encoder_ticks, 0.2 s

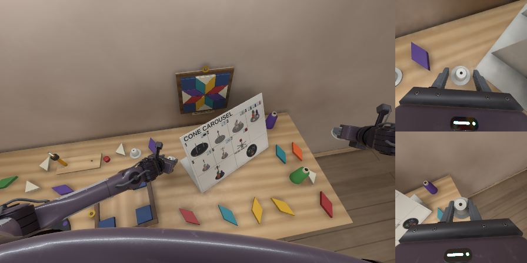R joints 40 82 -65 91 -22 -14 -84, 566 -508 259, 67 -9 -74, -13 -99 0, 32. L joints 14 40 -60 83 1 -28 -126, 501 171 41, 62 -17 -77, -27 -96 0, 58. Torso joints 930. Base. Camera 127 4 830, 57 5 -82, 8 -100 0
2504,2982,1306,3081,1792,1891,1089,32,2203,2498,1369,2991,2057,1730,620,58,930,0,0,2048

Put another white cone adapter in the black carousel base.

2504,2982,1306,3082,1793,1891,1089,0,2210,2473,1359,2941,2067,1755,612,58,930,0,0,2048
